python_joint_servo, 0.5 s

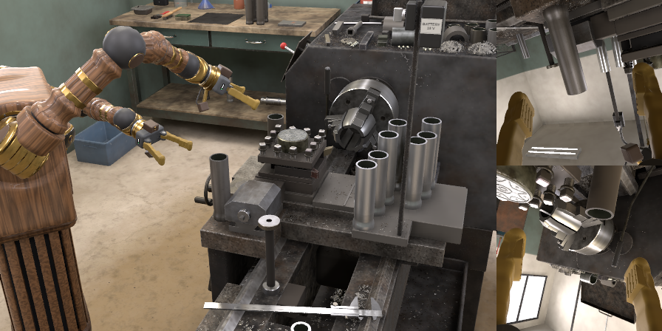R joints 132 6 42 87 -106 -43 97, 664 -63 350, 81 -3 -58, 5 100 2, 100. L joints 54 41 107 124 -153 -28 35, 446 -29 211, 47 -84 -28, 87 49 1, 100. Torso joints 504. Camera 58 -1534 934, 34 83 -45, 92 -40 -4
right.servo_j([2.305, 0.099, 0.737, 1.513, -1.857, -0.753, 1.689])
right.gripper.move(0.100)
left.servo_j([0.935, 0.717, 1.860, 2.165, -2.664, -0.494, 0.619])
left.gripper.move(0.100)
torso.move(0.504)

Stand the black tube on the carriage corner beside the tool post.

finish()
